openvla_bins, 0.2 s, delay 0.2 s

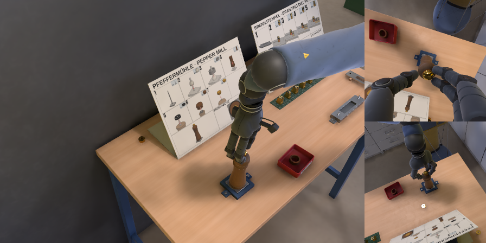R 185 85 1076, 2 69 73, -60 59 -54, 31, tips 0 -27 177, 15 26 178, -15 26 178. Base. Camera 1034, -1 -68 -73

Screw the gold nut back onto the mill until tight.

127 129 128 127 77 73 53 128 128 128 128 128 128 128 128 128 128 128 128
